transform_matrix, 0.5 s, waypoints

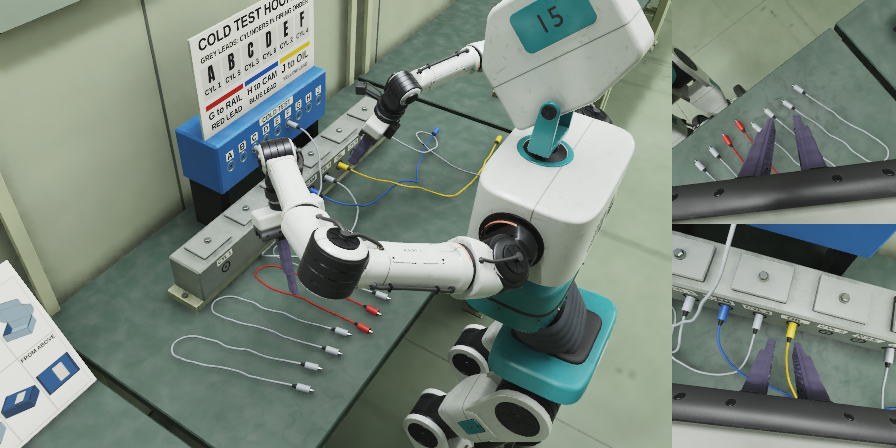R 555 -142 131, 43 4 -90, 11 -99 1, 27. L 370 347 200, -32 19 -93, 50 87 0, 27. Base. Camera -123 986 1103, 40 -61 -68, -83 -56 1
right matrix: 0.897 0.108 0.430 0.555 0.101 -0.994 0.040 -0.142 0.431 0.008 -0.902 0.131; gripper: 0.027
left matrix: -0.805 0.497 -0.323 0.370 0.460 0.868 0.187 0.347 0.373 0.002 -0.928 0.200; gripper: 0.027
base: 0.000 0.000 0.000

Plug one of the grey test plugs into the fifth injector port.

right matrix: 0.702 0.639 0.313 0.496 0.589 -0.769 0.249 -0.109 0.400 0.010 -0.916 0.152
